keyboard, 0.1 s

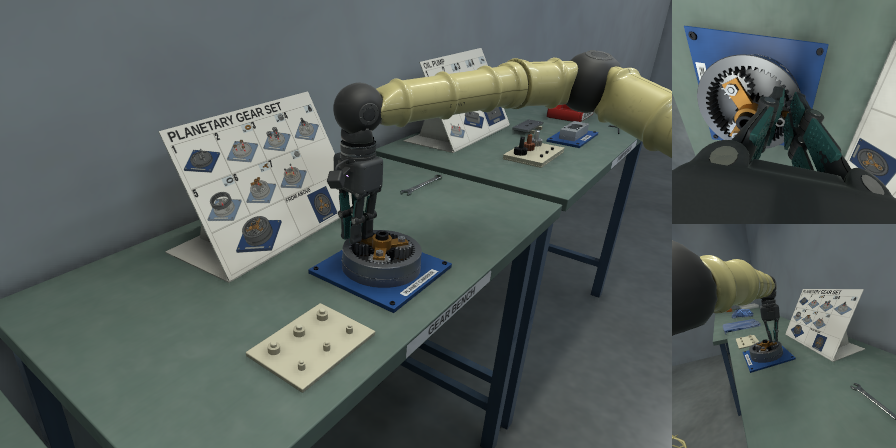R 41 447 882, 1 100 0, -63 1 78, 12. Base. Camera 530, 0 44 90, 100 0 0

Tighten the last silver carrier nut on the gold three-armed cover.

> a1 w3 e11 x12
